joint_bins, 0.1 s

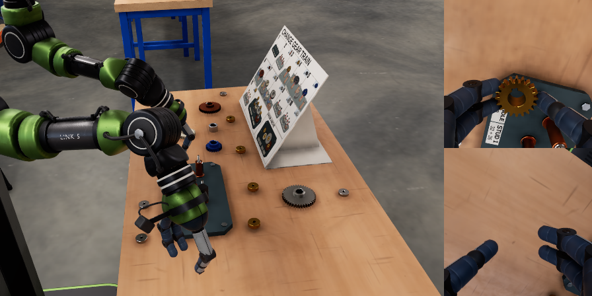R joints 19 -5 104 -23 -67 -143, 454 -394 128, -1 0 -100, -59 81 0, 43, tips 0 -30 145, 12 30 147, -12 29 146. L joints -34 -8 96 -31 -62 -126, 423 52 59, 0 0 -100, 98 20 0, 35, tips 0 26 145, 12 -26 146, -12 -25 146. Torso joints 845. Base. Camera 469 -949 698, 7 84 -53, 99 -10 -2

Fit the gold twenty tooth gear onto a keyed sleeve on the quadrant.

129 133 126 136 117 127 125 128 128 128 128 128 128 128 128 128 128 128 134 129 123 125 41 128 128 128 128 128 128 128 128 128 128 128 128 128
